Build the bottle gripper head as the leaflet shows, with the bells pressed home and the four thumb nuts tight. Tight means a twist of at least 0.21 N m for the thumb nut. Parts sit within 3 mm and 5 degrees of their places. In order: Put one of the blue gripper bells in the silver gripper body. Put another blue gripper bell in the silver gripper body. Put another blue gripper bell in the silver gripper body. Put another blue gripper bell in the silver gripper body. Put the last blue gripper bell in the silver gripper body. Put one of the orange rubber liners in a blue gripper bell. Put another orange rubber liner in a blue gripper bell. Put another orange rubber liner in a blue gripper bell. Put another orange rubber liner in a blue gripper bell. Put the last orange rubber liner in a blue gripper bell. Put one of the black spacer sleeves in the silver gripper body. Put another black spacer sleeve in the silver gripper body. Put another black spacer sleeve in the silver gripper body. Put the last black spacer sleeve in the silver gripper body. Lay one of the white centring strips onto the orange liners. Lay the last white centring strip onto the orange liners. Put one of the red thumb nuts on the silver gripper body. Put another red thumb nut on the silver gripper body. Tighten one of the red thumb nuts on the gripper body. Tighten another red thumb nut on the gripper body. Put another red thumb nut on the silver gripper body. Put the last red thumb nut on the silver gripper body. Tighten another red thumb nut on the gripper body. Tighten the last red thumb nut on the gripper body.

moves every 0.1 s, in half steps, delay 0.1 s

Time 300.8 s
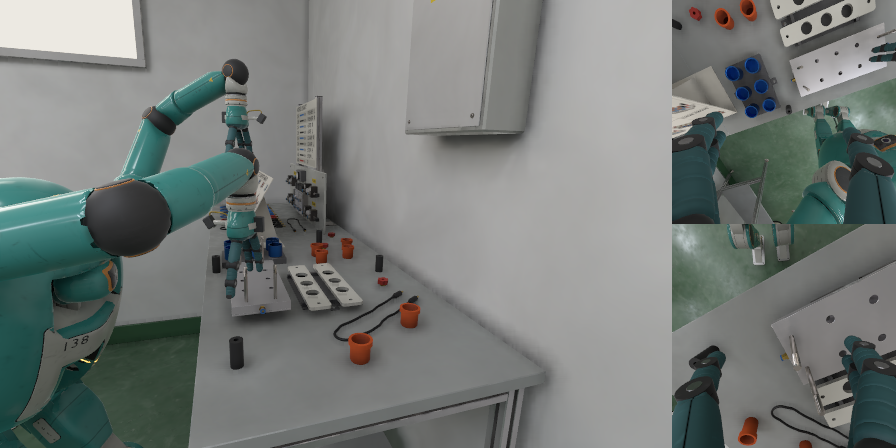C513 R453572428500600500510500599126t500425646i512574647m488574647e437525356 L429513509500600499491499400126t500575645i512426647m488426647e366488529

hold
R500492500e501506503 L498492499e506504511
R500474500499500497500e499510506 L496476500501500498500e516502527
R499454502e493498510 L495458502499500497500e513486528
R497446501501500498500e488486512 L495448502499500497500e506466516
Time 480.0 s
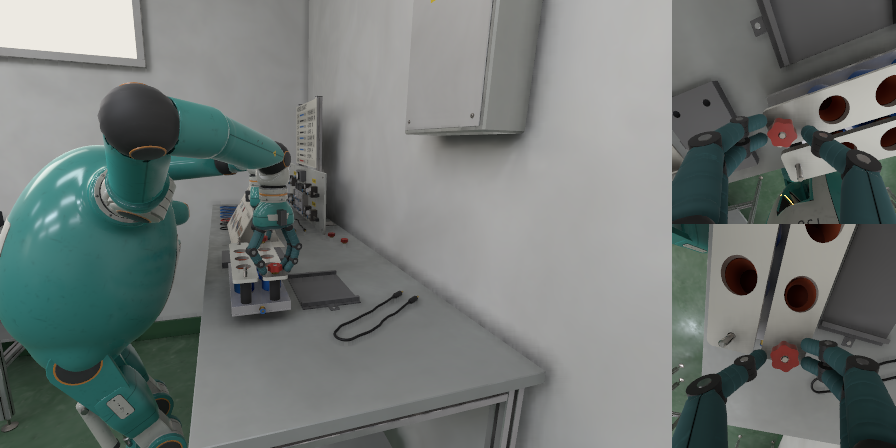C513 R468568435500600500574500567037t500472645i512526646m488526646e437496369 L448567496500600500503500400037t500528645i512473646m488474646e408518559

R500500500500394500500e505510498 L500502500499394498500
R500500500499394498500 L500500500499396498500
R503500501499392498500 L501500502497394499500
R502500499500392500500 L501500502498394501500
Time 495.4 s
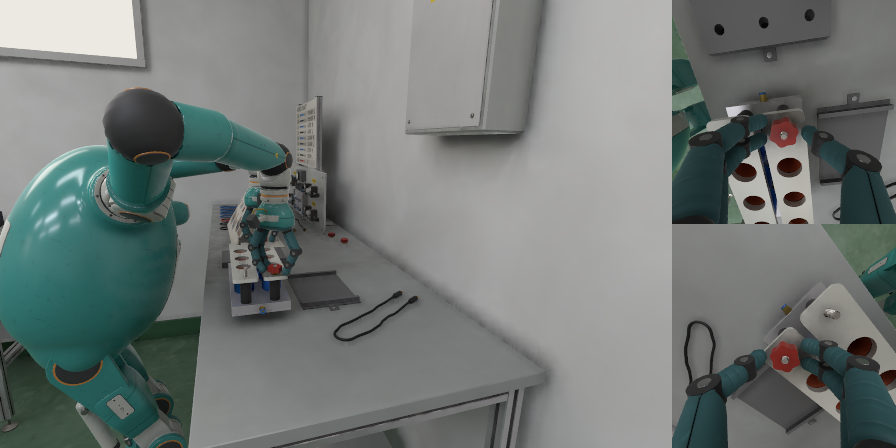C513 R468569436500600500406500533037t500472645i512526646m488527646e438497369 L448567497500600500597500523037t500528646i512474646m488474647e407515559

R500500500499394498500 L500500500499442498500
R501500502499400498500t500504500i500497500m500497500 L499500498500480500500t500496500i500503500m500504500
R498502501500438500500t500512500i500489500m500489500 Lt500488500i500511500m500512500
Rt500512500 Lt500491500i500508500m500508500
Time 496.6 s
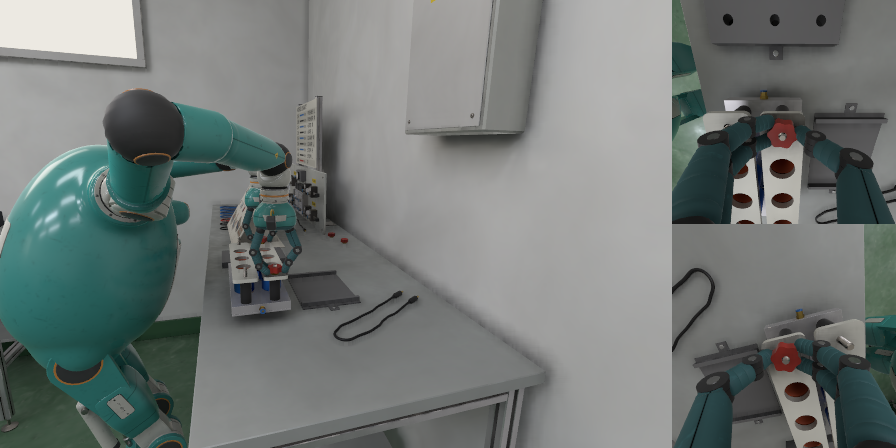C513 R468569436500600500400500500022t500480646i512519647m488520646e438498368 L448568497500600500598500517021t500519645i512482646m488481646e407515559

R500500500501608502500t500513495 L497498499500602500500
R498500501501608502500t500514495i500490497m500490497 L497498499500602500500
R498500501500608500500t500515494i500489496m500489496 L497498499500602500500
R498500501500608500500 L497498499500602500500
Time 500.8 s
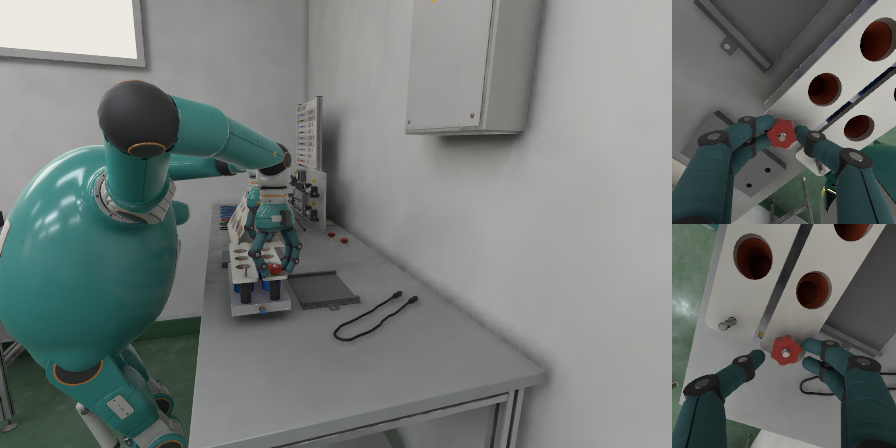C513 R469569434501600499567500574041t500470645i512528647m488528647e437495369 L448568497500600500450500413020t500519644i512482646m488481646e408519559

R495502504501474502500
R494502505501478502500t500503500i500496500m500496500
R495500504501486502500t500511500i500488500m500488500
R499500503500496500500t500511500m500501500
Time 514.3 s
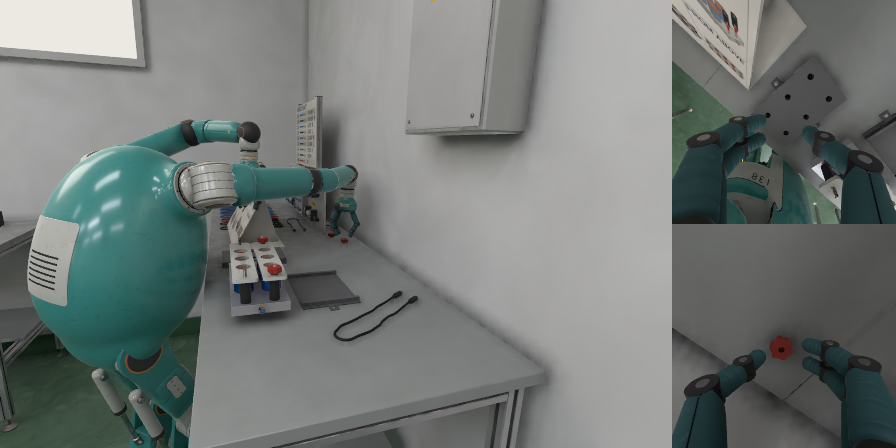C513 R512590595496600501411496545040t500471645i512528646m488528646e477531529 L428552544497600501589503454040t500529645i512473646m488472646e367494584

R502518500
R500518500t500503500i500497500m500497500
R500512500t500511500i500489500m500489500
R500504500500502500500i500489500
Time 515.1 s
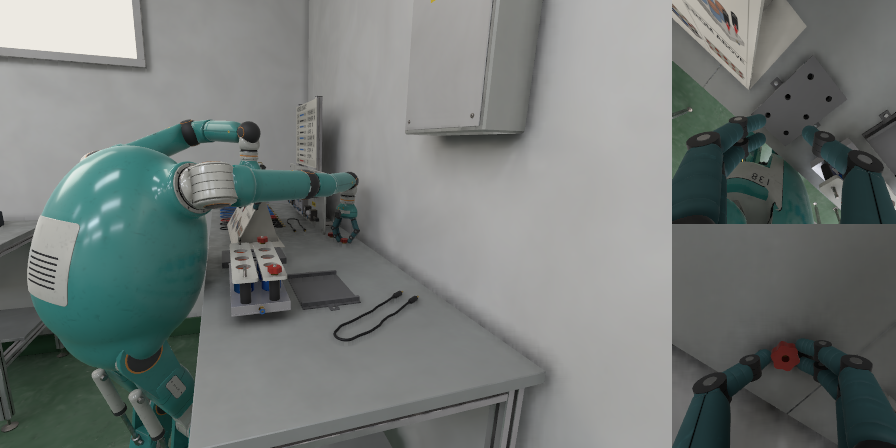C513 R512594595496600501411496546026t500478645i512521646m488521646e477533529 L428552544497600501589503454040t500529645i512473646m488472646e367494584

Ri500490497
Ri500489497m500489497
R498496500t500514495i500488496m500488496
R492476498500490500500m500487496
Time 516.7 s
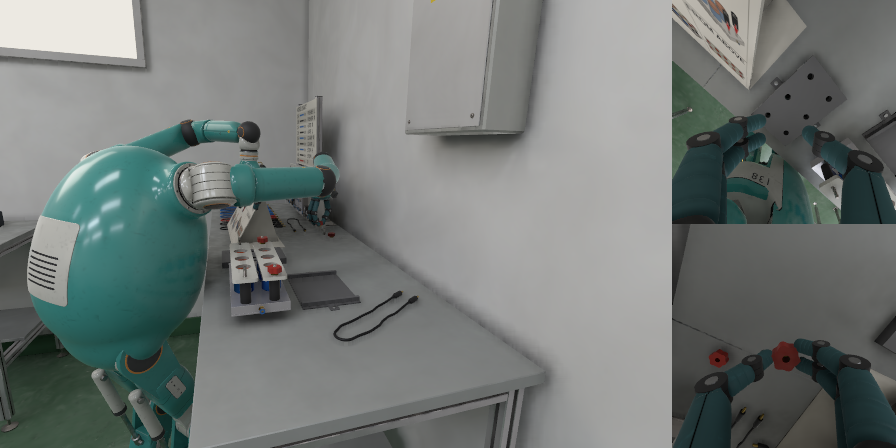C513 R487576589497600497436496423022t500481644i512519646m488519646e490529517 L428552544497600500589503454040t500529645i512473646m488472646e367494584

hold
B500500498
B500499493
B500498486
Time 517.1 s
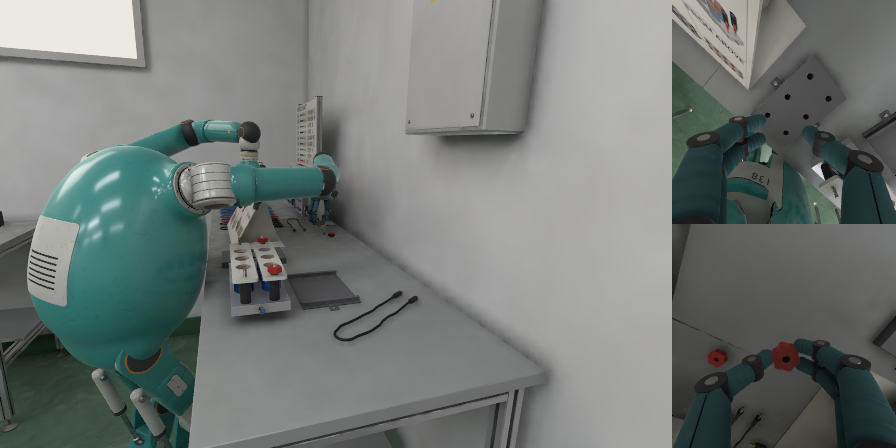C513 R488576588497600497435496424022t500481644i512519646m488519646e490529516 L428552544497600500588503453040t500529645i512473646m488472646e368494584

B500497478
B499496470
B499495463
B500494457
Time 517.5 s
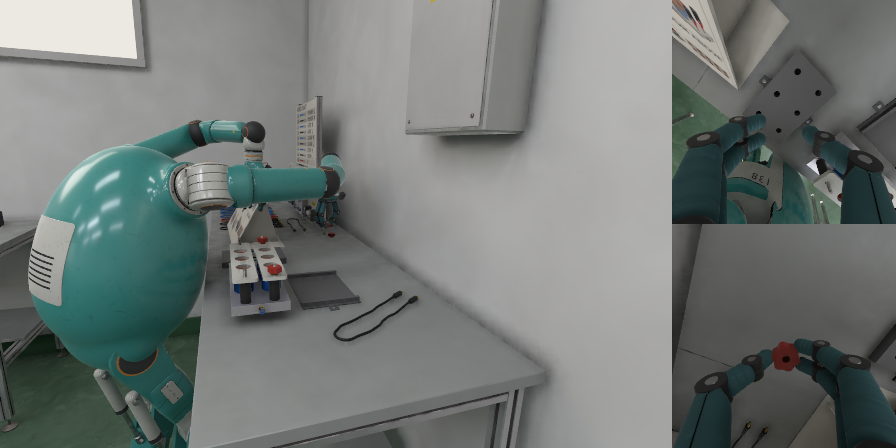C513 R496576578497600497430496429022t500481644i512519646m488519646e493529508 L434552538497600501585503447040t500529645i512473646m488472646e375494583

B500494450
B499493444
B499492439
B499491435
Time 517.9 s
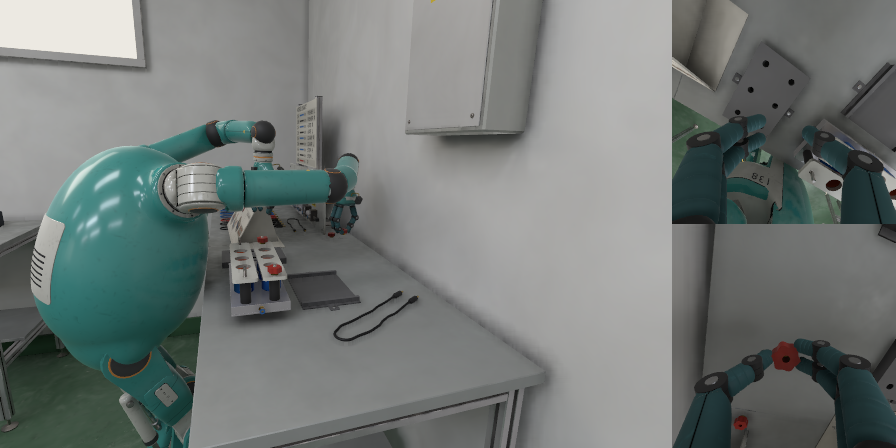C513 R512576555496600498419496441022t500481644i512519646m488519646e497529487 L444552525497600501575503434040t500529645i512473646m488472646e392494579

B499491430
B499491426
B498490423
B498490421
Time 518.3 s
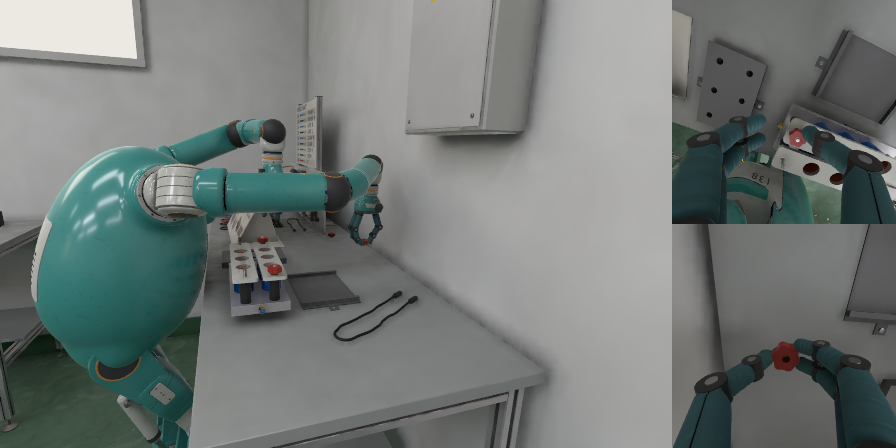C513 R527576519496600499409496460022t500481644i512519646m488519646e498529457 L455552505497600502559503419040t500529645i512473646m488472646e415494570

B499490418
B499489417
B499489418
B498490420
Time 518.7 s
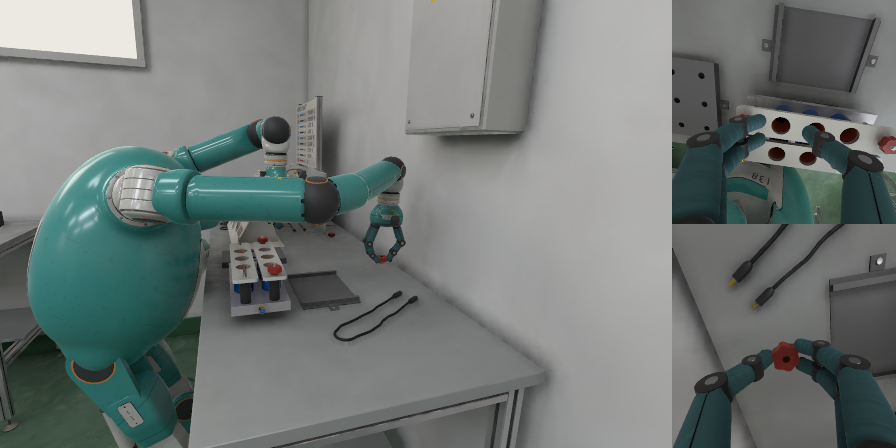C513 R535576475496600500401496484022t500481644i512519646m488519646e491529422 L461552480498600503537503407040t500529645i512473646m488472646e439494552

B498490420
B499490421
B499490424
B499490427
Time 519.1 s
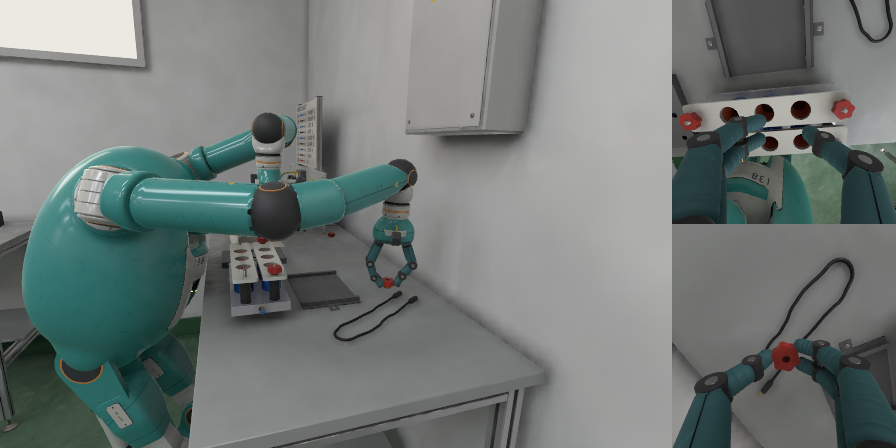C513 R531576432496600501400496508022t500481644i512519646m488519646e476529392 L461551454498600503513503401040t500529645i512473646m488472646e457494530

B499491432
B499492437
B499492441
B499493447
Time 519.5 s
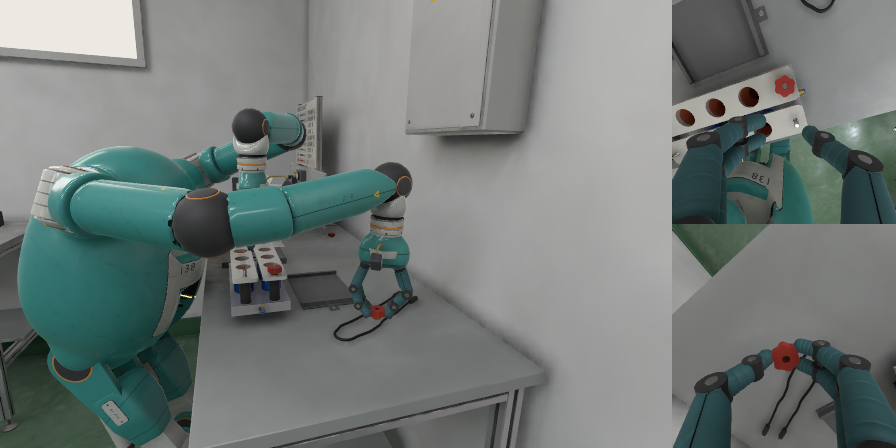C513 R520576397496600502404496529022t500481644i512519646m488519646e457529368 L456552434499600504493503400040t500529645i512473646m488472646e468494508

B499494453
B500495460
B500496467
B500497473
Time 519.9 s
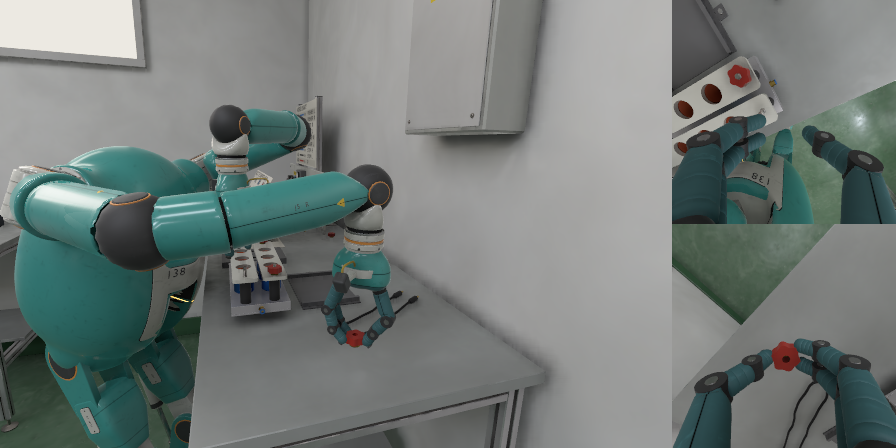C513 R508576374497600502410496543022t500481644i512519646m488519646e439529353 L450552419500600504478503403040t500529645i512473646m488472646e473494488

B500497481
B500498489
hold
hold
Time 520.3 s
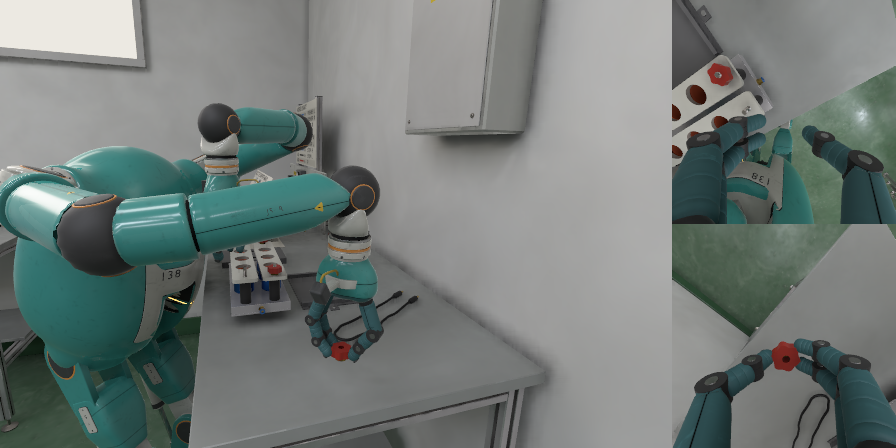C513 R504576368497600502411496546022t500481644i512519646m488519646e434529349 L448552416500600504474503404040t500529645i512473646m488472646e474494484

L502500507
L509496533500494500500
L516492561500488500500
L522488586500482500500
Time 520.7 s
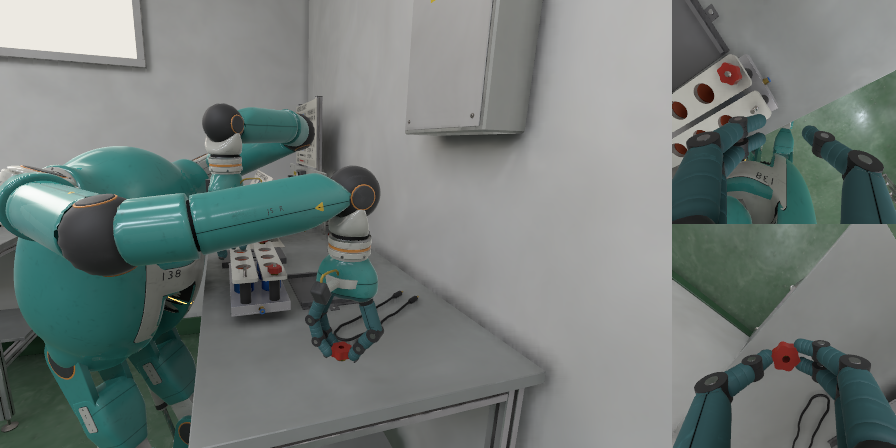C513 R504576368497600502411496546022t500481644i512519646m488519646e434529350 L449551421500600503477503403040t500529645i512473646m488472646e475494487

L525486601500480500500
L526486605502480500500
L527486603502480500500
L527486601501480502500e496492612
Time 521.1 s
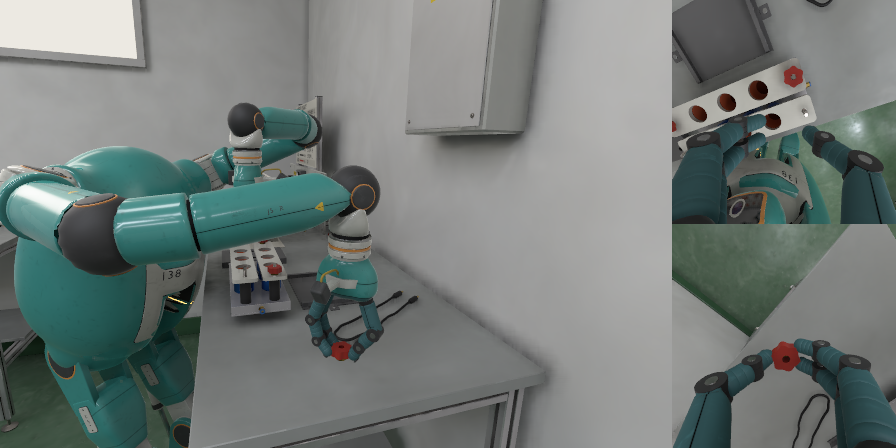C513 R504576368497600502411496546022t500481644i512519646m488519646e434529350 L454548443500600503492503400040t500529645i512473646m488472646e479493508

L529486602502480500500
L527486603502480500500
L527488603502480500500
L528486604502480500500
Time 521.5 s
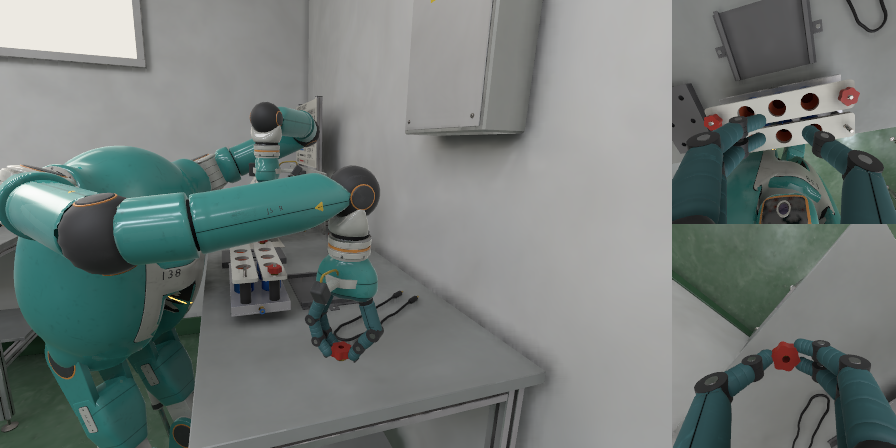C513 R504576368497600502411496546022t500481644i512519646m488519646e434529350 L460545466499600503507503400040t500529645i512473646m488472646e476492533

L528486604502480500500
L527486603500480500500
L527488603500480500500
L526488605502480500500
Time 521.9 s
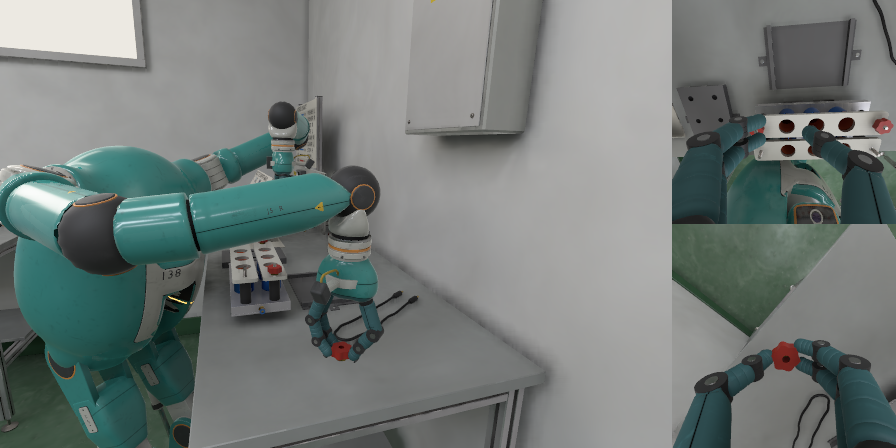C513 R504576368497600502411496546022t500481644i512519646m488519646e434529350 L466542491498600502524502403040t500529645i512473646m488472646e461496563

L526486605502480500500
L528486604502480500500
L528486604502480500500
L528486604502480499500
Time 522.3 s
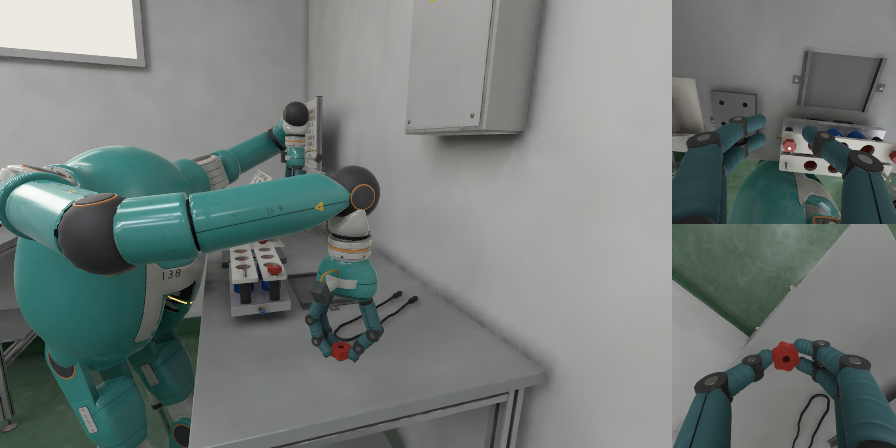C513 R504576368497600502411496546022t500481644i512519646m488519646e434529350 L472539515497600502539503408040t500529645i512473646m488472646e444499579

L527486603502480499500
L527486603502480500500
L527488603502480500500
L528488604502480499500e454512520
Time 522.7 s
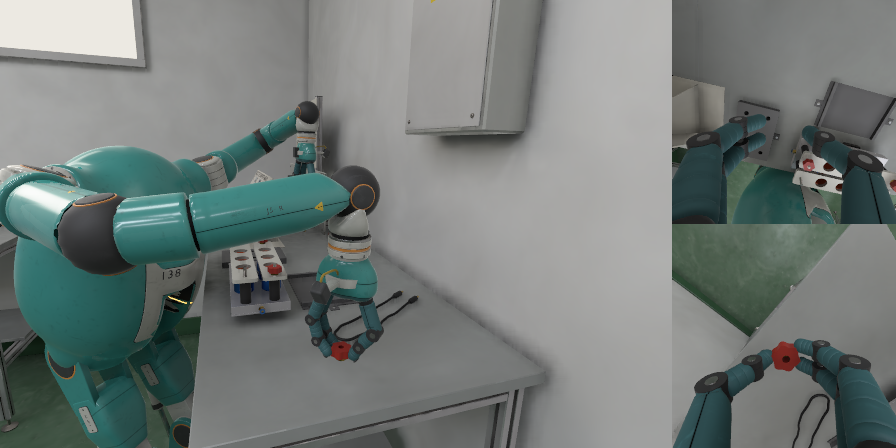C513 R504576368497600502411496546022t500481644i512519646m488519646e434529350 L477536535497600502551503414040t500529645i512473646m488472646e432500585

L527488603502480499500e466514514
Rt500514495m500487495 L527486603502480500500
L526486605502480500500
L528488604502480499500
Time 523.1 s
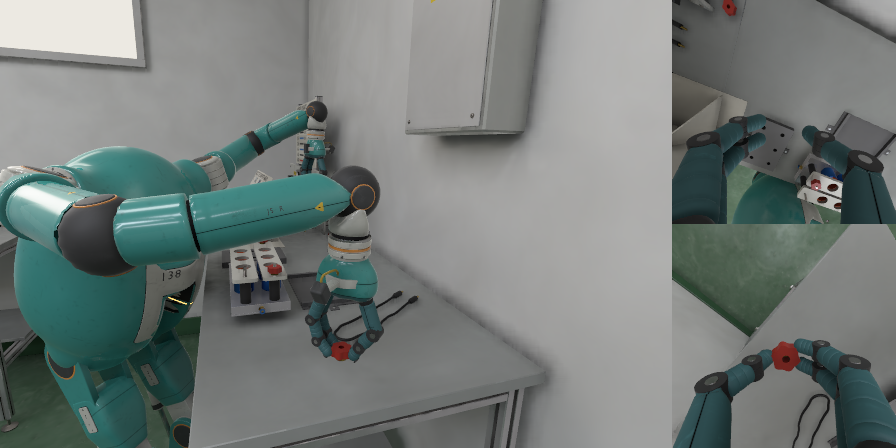C513 R504576368497600502411496546022t500480645i512519646m488519646e434529349 L483533561496600501565503424040t500529645i512473646m488472646e422503589

L528488604502480499500
L528486604502480500500
L528486604502480500500
L529488602502480499500
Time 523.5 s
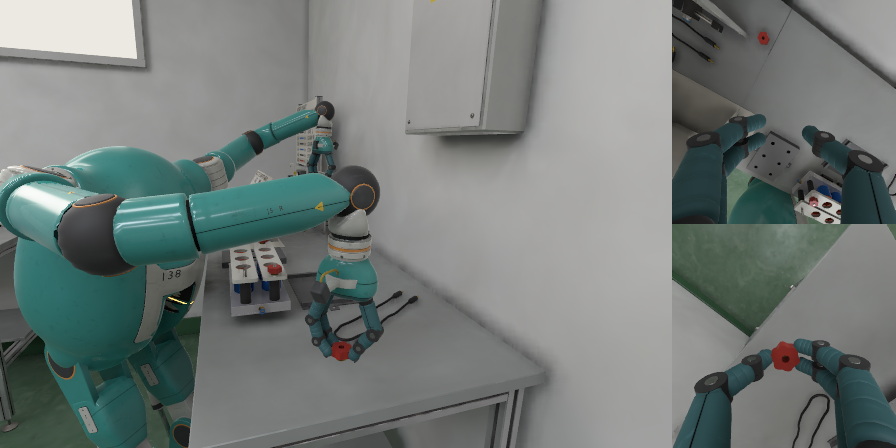C513 R504576368497600502411496546022t500480645i512518646m488519646e434529349 L488531581496600501575504434040t500529645i512473646m488472646e422502589

L526488595502482499500
L519492566502486499500e523490491
L511496531e512492495
L508498516502496500500e510494494
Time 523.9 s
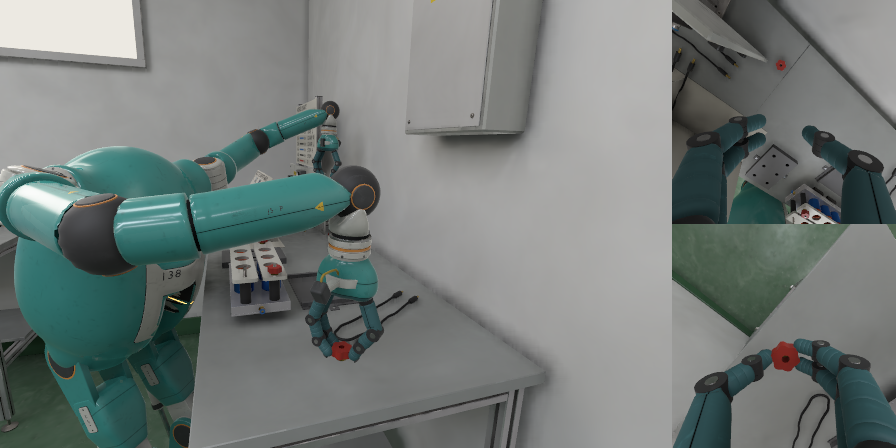C513 R504576368497600502411496546022t500480645i512518646m488519646e434529350 L492528599496600500582503443040t500529645i512473646m488472646e427501587

L507498514
L506498516502498500500
L504498517502496499500
L504498517
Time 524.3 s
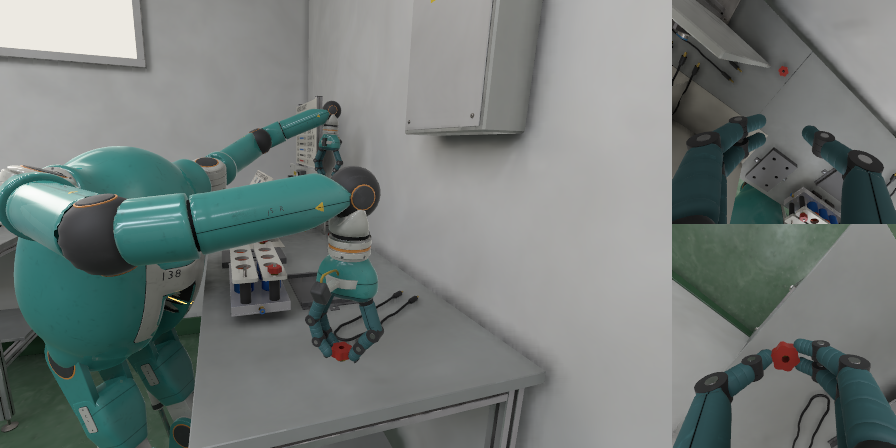C513 R504576368497600502411496546022t500480645i512518646m488519646e434529350 L493528603496600501584504445040t500529645i512473646m488472646e429501586

L504498517500496500500e510494494
L506498516500496500500e510492492
L505498520500496500500e512494493
L504498519500496500500e512498493
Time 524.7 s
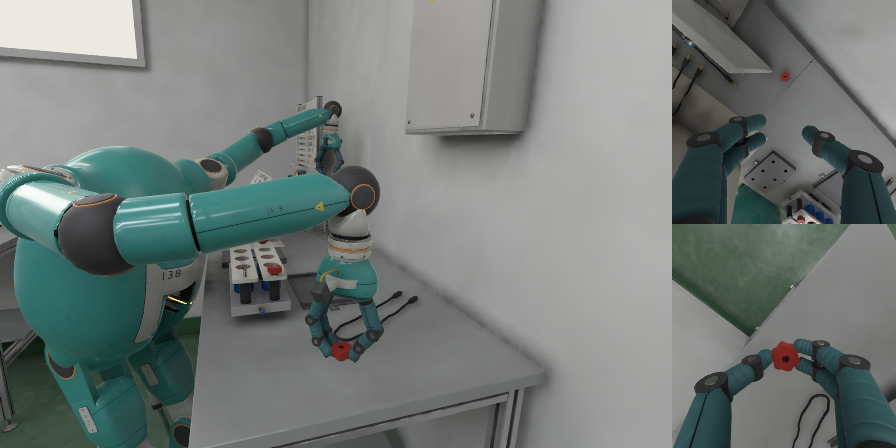C513 R504576368497600502411496546022t500480645i512518646m488519646e434529350 L494527607496600501585504448040t500529645i512473646m488472646e432500585

L502500517e510498494
L502502517500496500500e508498494
L501500515e505496495
L501502513502498500500e506494493
